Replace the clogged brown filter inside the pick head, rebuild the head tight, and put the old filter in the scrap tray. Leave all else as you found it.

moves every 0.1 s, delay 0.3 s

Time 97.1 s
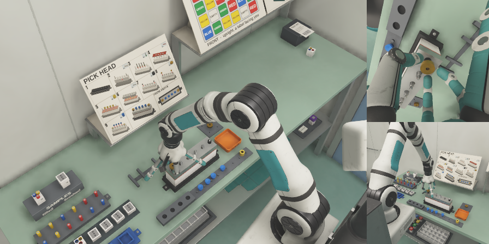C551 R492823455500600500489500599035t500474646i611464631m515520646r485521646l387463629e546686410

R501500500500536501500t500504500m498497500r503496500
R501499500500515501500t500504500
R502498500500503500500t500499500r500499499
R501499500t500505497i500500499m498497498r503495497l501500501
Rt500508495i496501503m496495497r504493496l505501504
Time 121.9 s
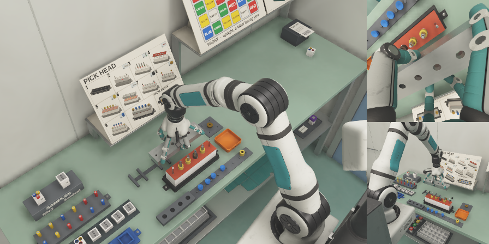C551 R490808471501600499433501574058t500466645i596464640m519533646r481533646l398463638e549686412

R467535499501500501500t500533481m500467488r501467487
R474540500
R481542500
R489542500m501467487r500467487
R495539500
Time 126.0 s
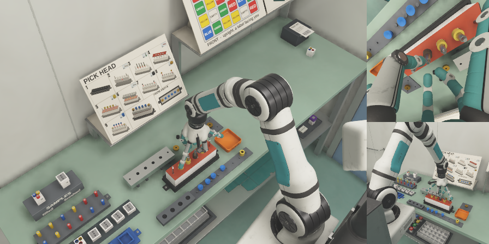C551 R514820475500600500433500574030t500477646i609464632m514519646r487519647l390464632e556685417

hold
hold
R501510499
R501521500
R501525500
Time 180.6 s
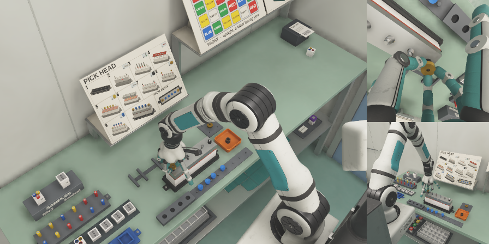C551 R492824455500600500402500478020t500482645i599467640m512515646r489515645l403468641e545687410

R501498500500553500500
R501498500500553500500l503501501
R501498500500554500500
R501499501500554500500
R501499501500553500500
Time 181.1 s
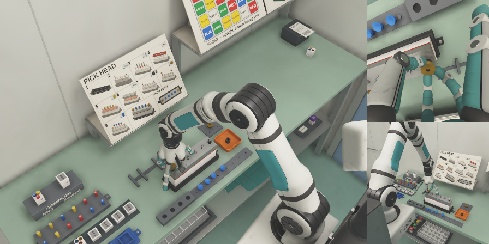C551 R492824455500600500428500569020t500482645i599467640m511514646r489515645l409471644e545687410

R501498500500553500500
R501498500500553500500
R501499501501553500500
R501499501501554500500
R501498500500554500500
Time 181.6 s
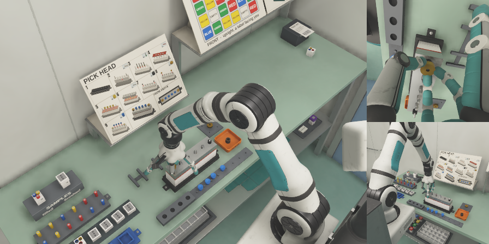C551 R492824455500600499520501598020t500482645i599467640m511515646r489515645l411471645e545687410

R502498500500553500500
R502499500500553500500
R501499500500553500500m492493495
R501498500500553500500t500505497m496497498r504496498
R502498500501553500500t500499500m500499500r500499500
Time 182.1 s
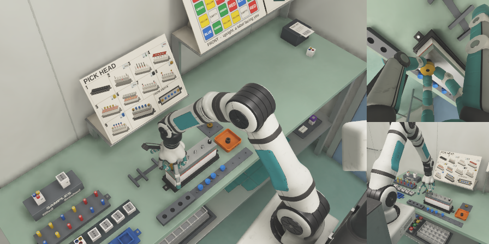C551 R491824455500600499593500537020t500482645i599467640m511515646r488515646l411471645e545687410

R502499500501542500500m500500499r499500500
R501499500500520500500t500499500m500501500
Rm500501499r499501499
R501499500500500500500t500498500i502499499m501502500l497499499
R502499500500500500500t500496500m502504500r497504500
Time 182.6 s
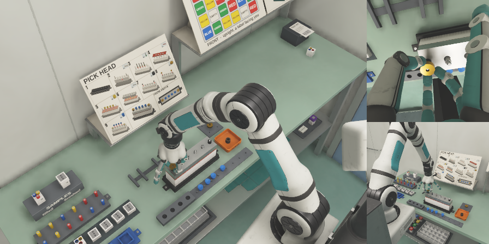C551 R492824455500600500588500453023t500481646i599467640m512515646r487516646l411471645e545687410

Rt500496500m502504500
Rt500497500i503499498r498503500l494498497
R501499499500496500500t500498500i504499497m501502500r500501500l488496493
R501499499500478500500t500498501i510497492r500501501l485495490
R501499500500458500500m501501501r500501501l486495490
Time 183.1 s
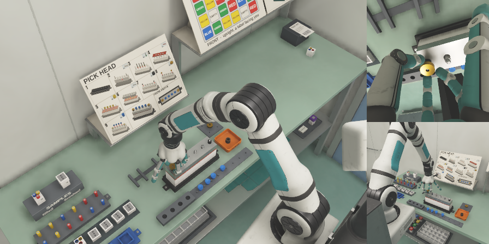C551 R492824455500600500588500452032t500477646i600467640m514520646r485520646l408470643e545687410

R501499500500449500500i507498495l490496492
R501500500500447500500t500499500i504499497l493498494
R502500500500447501500i504499496
R502499500500447501500i504499496
R501498500500447500500
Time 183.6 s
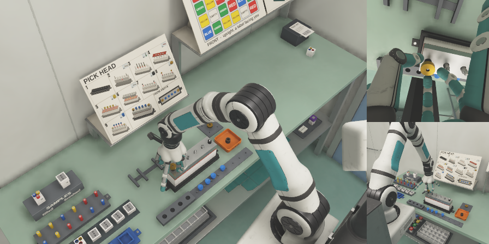C551 R491824455500600500598500521036t500475647i609465633m515521647r485521647l390464631e545687410

R501499500500447500500
R501500500500447500500
R502499500500447500500
R501499500500446500500
R501499500500446500500
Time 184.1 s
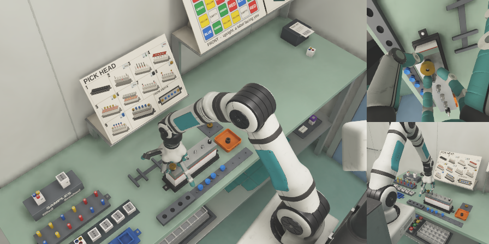C551 R492824455500600500535500594036t500474646i612464629m515521647r485521647l388464629e545687410

R501499500500447500500
R501499500499447500500
R502499500499447500500
R502499500500447500500
R501499500500447501500
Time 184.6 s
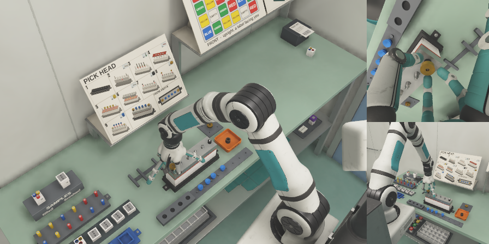C551 R491824455500600500440500580036t500474646i613464629m515521647r485521647l388464629e545687410

R501499500500447500500
R501499500500447500500
R501499500500447500500
R501499500500447501500
R502499500500447501500
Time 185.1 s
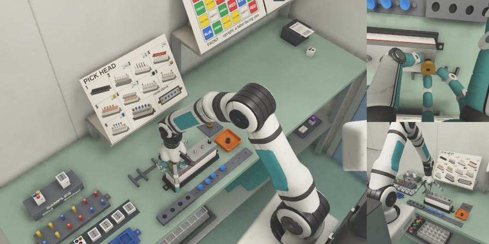C551 R492824455500600499400500493036t500474646i613464629m515521647r485521647l388464629e545687410

R502499500500447500500
R501500500500447500500
R501500500500447500500t500501500m499499500r501499500
R501499500500447501500t500504500m497496500r503496500
R501498500500446501500t500505500m497495500
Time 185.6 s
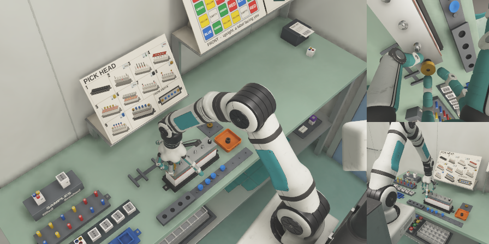C551 R492824455500600499451500413036t500474646i613464629m515521647r485521647l388464629e545687410

R502499500500446501500t500505500m497495500r503496500
R502499500500447500500t500505500m497495500r504496500
R501499500500461500500t500501500m499499499r501499499
R501499500500482500500t500504498i499500501m497496497r503496497l501500501
Rt500509495i496501504m494492495r506492495l504501504
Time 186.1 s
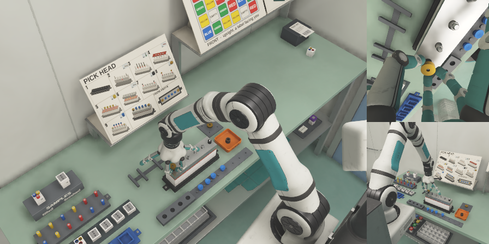C551 R492824455500600499547499412025t500480646i613464629m512516647r488517647l388464629e545687410

Rt500514492i494502505m492488493r509489493l506502505
Rt500511494i494502505m494491495r507491495l506502505
Rt500508496i494502505m496493496r506493496l506502505
Ri494502505l506502505
Ri494502504l506502504
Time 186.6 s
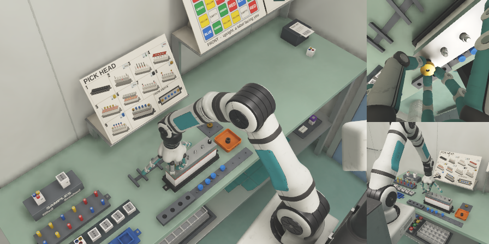C551 R492824455501600499561499420021t500482645i607465634m510515646r488515646l393465634e545687410

R501498501i494502504l506502504
Ri494502504l507502504
Ri493502504l507502504
Rt500510495i493502504m495491495r506491495l507502504
R501498501500505501500t500512493i494502503m494490494r508490493l506502503
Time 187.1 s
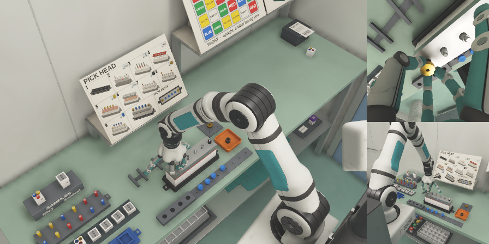C551 R492824455501600499560499420022t500482646i599468640m511515646r488516646l401468640e545687410

R501498501501524501500i494502503m494489494r508489493l505502502
R501498500501543500500t500512493l504501502
R501498500500552500500m492490493
R501498500500554500500
R502498500500554500500
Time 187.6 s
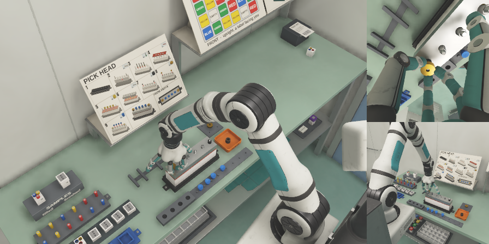C551 R491824455500600500531500405021t500482645i590471645m512514646r489516646l410471644e545687410

R502498500500553500500m490492494r505489494
R501498500500553500500
R501498500500553500500
R501498501500553500500
R501498501500553500500
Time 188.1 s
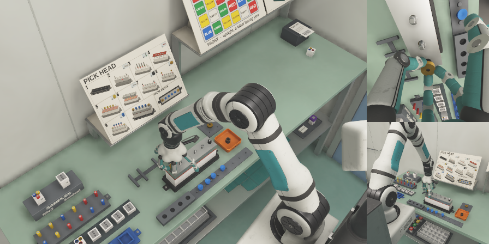C551 R491824455500600500437500423021t500482645i589471645m512514646r489515646l411471645e545687410

R501498500500554500500
R501498500500554500500
R501498500500553500500
R501498501500553500500
R501498501500553500500m489492493r507490494
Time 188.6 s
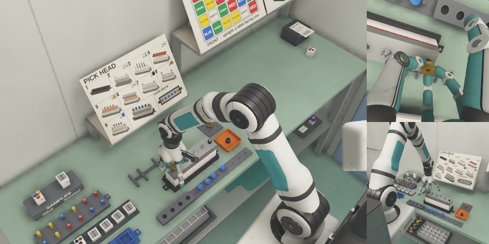C551 R492824455500600500401500512021t500482645i589471645m512514646r489515646l411471645e545687410

R501498500500553500500
R501498500500553500500
R501498501500553500500
R502498501500554500500
R502498500500554500500
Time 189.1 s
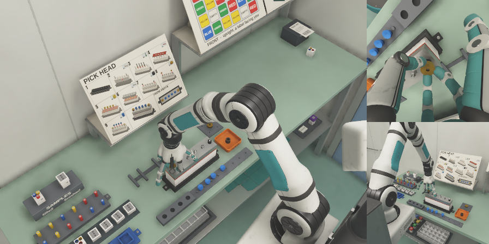C551 R491824455500600500455500589020t500482645i589471645m511514646r488515646l411471645e545687410

R502498500500553500500
R502498500500553500500
R501498500501553500500
R501498500501553500500r508491494
R502498500500553500500
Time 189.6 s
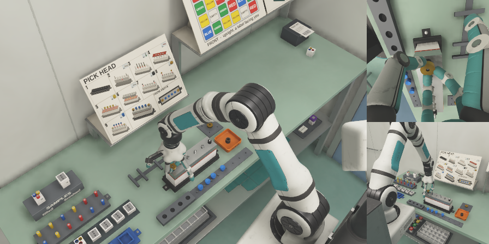C551 R491824455500600499551500586020t500482645i589471645m511514646r488514646l411471645e545687411

R502498501500554500500
R501498500500554500500t500510495m492493495r507493495
R501498500500553500500t500504498m497497498r503497498
R502498500500552500500t500499500m501500500r499500500
R501499500501537500500m500501500
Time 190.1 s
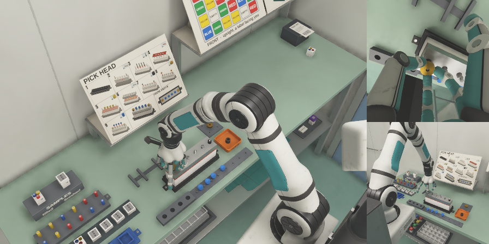C551 R491824455500600499600500504021t500482645i589471645m511514646r488515646l411471645e545687410

R501499500501516500500t500499500m500501500r499500500
R501499500500504500500t500499500m500501500r499500500
Rt500498500m501502500r499502500
Rt500496500m502504499r497504499
Rt500497499r498503499
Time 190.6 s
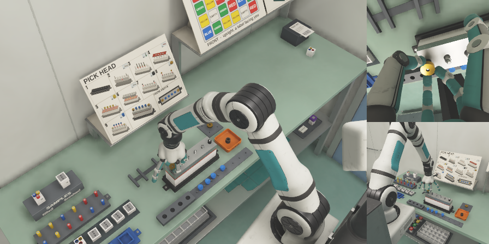C551 R491824455500600500588500452025t500480646i589471645m513515647r487516647l411471645e545687410

Rt500497500i509497495m502504500r498503500l491497495
R502500499t500498501i515495491l485495491
Ri518494489l481494488
Rt500498501i515495490l486496490
Ri510497492r500501500l490497492
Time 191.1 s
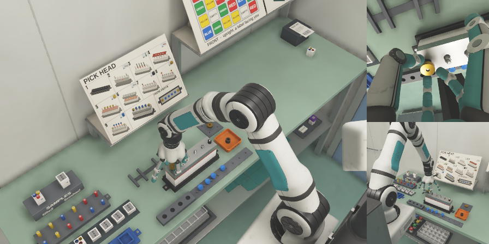C551 R492824455500600500588500452033t500476645i596469642m515520646r484520646l404469642e545687410

hold
R501499500500493500500i504499496l498499498
R501499500500473500500l496499496
R501499500500455501500
R502499500500448501500
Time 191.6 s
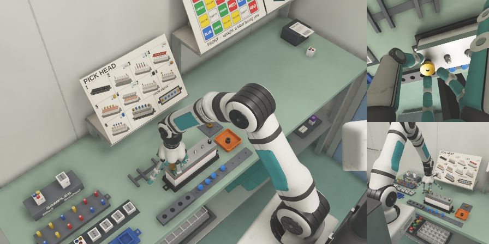C551 R492824455500600500590500455036t500474646i610464632m515520646r484521646l391465633e545687410

R502499500500447500500
R501499500500447500500
R501499500500447500500
R502499500500447500500
R502499500500447500500
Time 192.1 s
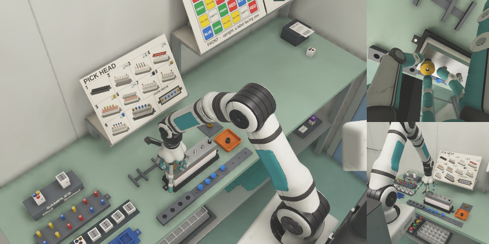C551 R492824455500600500590500545036t500474647i610464632m515520646r484521646l391465633e545687410

R501499500499447500500
R501500500499447500500
R501500500500447501500
R501499500500447501500
R502498500500447500500
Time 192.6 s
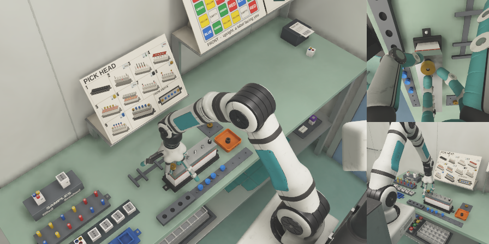C551 R492824455500600500511500599036t500474647i610464632m515520646r484521646l391465633e545687411

R501499500500447500500
R501499500500446500500
R501499500500446500500
R501499500500447500500
R501499500500447500500
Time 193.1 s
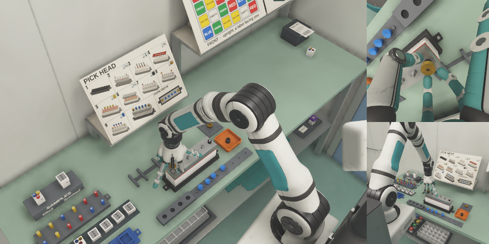C551 R492824455500600500423500563036t500474647i610464632m515520646r484521646l391465633e545687410

R502500500500447500500
R502499500500447501500
R501499499500447501500
R501499500500447500500
R501499500500447500500
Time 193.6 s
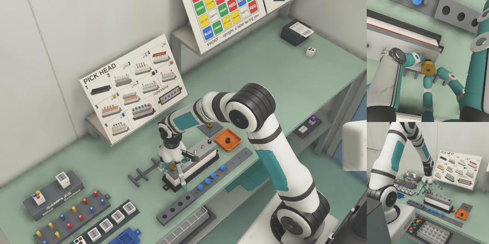C551 R492824455500600500405500469036t500474647i610464632m515520646r484521646l391465633e545687410

R501499500500447500500
R502499500500447500500t500502500i503499497m499499500r501499500
R502499500500447500500t500505500m497497500r503497500
R501499500500447501500
R501499500500447501500t500505500m497497500r503497500
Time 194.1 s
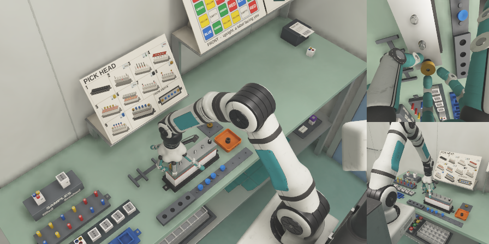C551 R492824455500600500474500403035t500474646i610464632m515520646r484521646l391465633e545687410

R502499500500448500500t500505500m497496500r503496500
R502499500500464500500
Rt500501500m500499500r500499500
R501500499500498500500t500506496i501499499m498496497r503496497l498499498
Rt500512493i498500502m495492495r507492494l501500501
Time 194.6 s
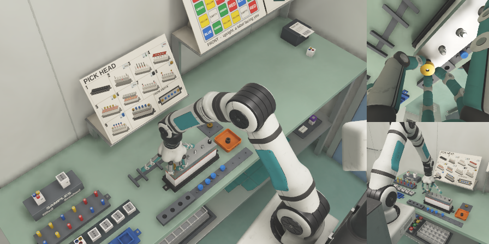C551 R492824455500600500559500419024t500481647i610464632m511516647r488517647l391465633e545687410

R501499500500501500500t500513492i495502505m494492494r507491494l504501503
R501499500500518500500t500510495i492503506m496495497r504494496l506502505
R501499500500539500500i493503506l506502505
R501498500500550500500t500510495i495501504m495495497r504492496l506502505
R501498500500553500500t500512493i499500501m493493495r505491495l504501503
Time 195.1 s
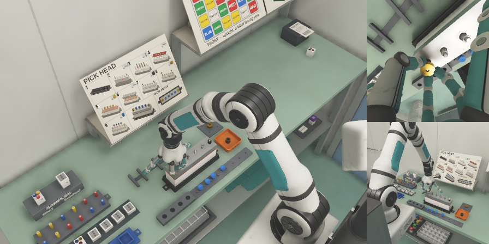C551 R492824455500600500552499415021t500482646i605466636m511514645r489516646l395466636e545687411

R501499500500554500500t500513492m492492494r506489494
R501499500501554500500t500513493i499500500
R501498500501553500500
R501498500500553500500
R501499500500553500500
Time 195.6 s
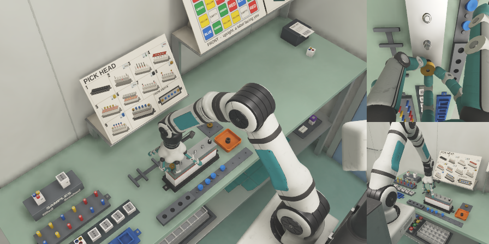C551 R492824455500600500458500409021t500483645i599468640m511514645r489517646l400468640e545687411

R501499500500553500500
R501498500500553500500
R501498500500554500500
R501499500500554500500
R501499500500553500500
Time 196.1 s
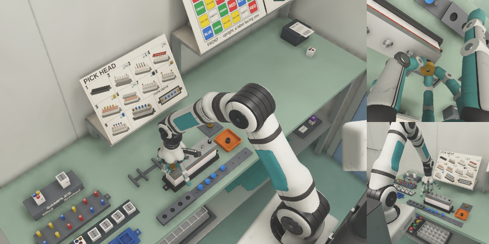C551 R492824455500600500401500485021t500482646i595469643m511514645r489516646l400468640e545687410

R502498500500553500500
R502498500500553500500
R502499500500553500500m492493495r505489494
R502499500500553500500
R502498500500553500500
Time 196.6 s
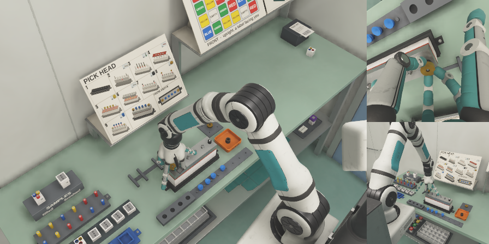C551 R491824455500600500434500575021t500482646i595469643m511514645r489516646l400468640e545687410

R502498500500554500500
R502499500500554500500
R502499500500553500500
R502498500500553500500
R502499500500553500500
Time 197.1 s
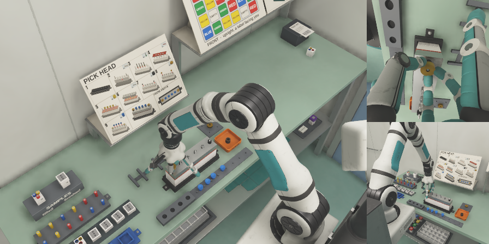C551 R491824455500600500527500596021t500482646i595469643m511515645r489516646l400468640e545687411

R502499500500553500500
R502498500500553500500
R502498500500553500500
R502499500500554500500t500507496i503499499m496497497r502494497
R502499500500554500500t500501500i501500500m501500500r501500500
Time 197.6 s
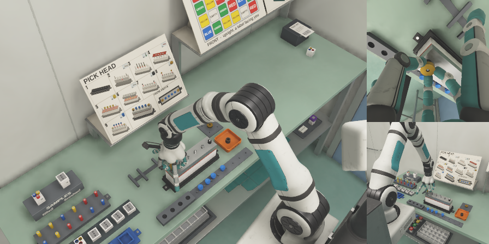C551 R491824455500600499595500530021t500482646i595469643m511514645r489516646l400468640e545687411

R502498499500543500500t500499500r500501500
R501499499500522500500i498501501m501501500r500501500
R501499500t500500499r499501500
Rt500499499i499500500m500502500r498501500l499500499
Rt500495499i502499499m502504500r497503500l498499498
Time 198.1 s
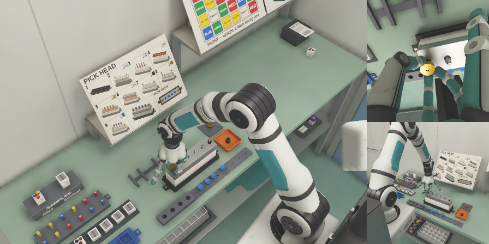C551 R492824455500600500588500453024t500480647i595469643m512515646r489517646l400468640e545687410

R501499500500500500500t500494500i502499499
Rt500496500i506498496l495498496
R501499500500490500500t500498501i509497493m501502501l492498494
R502499500500470500500m501502501r499501501l486496489
R502499500500455500500i510497492
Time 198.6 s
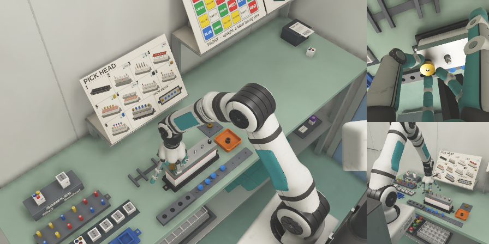C551 R492824455500600500588500452033t500475646i596468642m514519645r486520646l402468641e545687411

R501499500500450500500i510497492l491497493
R501499500500449501500r499500500
R501500500500448501500l496499496
R502499500500449500500l497499497
R501499500500449500500
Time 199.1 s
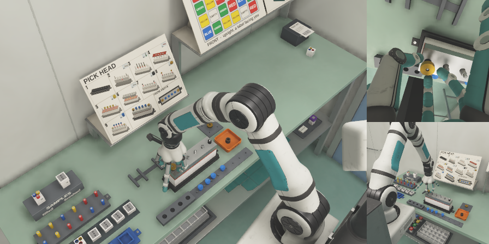C551 R492824455500600500596500527035t500474647i611464631m515520646r485521647l390465632e545687410

R501499500500449500500
R501499500500449500500
R501499500500449500500
R501499500500448501500
R502499500500448500500
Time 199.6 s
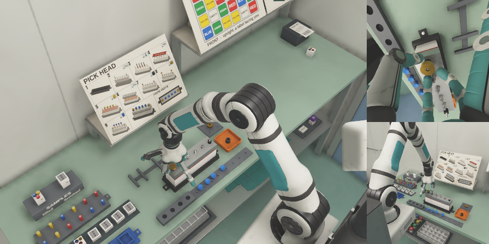C551 R492824455500600500533500594036t500474647i612463630m515520646r485521647l388464630e545687410

R502499500500449500500
R501499500499449500500
R501500500500449500500
R501500500500449500500
R502499499500449500500
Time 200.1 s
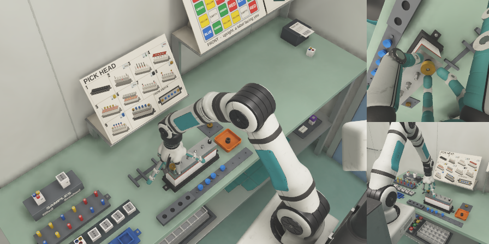C551 R492824455500600500441500581036t500474647i612463630m515521646r485521647l388464630e545687411

R502499500500449500500
R501499500500449500500
R501499500500449500500
R501499500500449501500
R501499500500449501500
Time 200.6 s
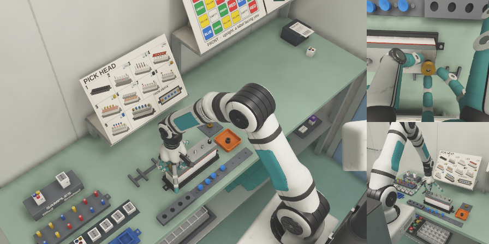C551 R492824455500600500400500499036t500474647i612463630m515521646r485521647l388464630e545687410

R501499500500448500500t500503500m499498500r502498500
R501499500500448500500t500505500m497496500r503496500
R502499500500449500500t500505500
R502499500500449500500t500505500m497496500r503496500
R501499500500454500500t500505500m497496500r503496500
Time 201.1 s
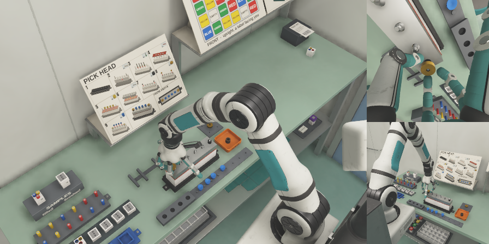C551 R491824455500600500444500417032t500477647i612463630m514519646r486520647l388464630e545687411

R501499500500472500500t500503499m498498499r502498499
Rt500509494i498501502m495493495r505493495l504501503
Rt500516490i495502505m492487491r508489492l506502505
Rt500517489i493503506m491486490r509488491l506502505
Rt500511494i493502506m495490494r506493495l506502505
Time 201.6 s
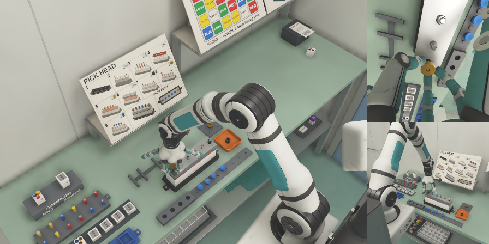C551 R492824455500600500504500400023t500481646i612463630m511517647r488516646l388464630e545687411

Ri494502505r505493496l506502505
R502497500i494502505l506502504
Rl506502504
Rl506502504
Rt500512493m494489494r507491495l507502504
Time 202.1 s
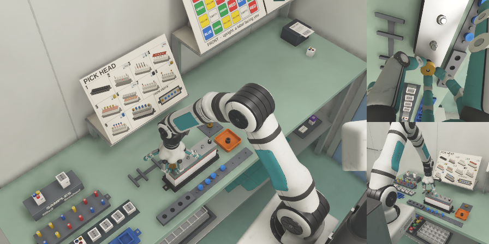C551 R492824455500600500504500400021t500482645i603467638m511516646r489515646l397467638e545687411

Rt500514491m493487492r508490493l507502504
Rt500516490m492486491r508489492l507502504
R502497500500513500500l506502503
R502497500500535500500
R502497500500549500500r508489493
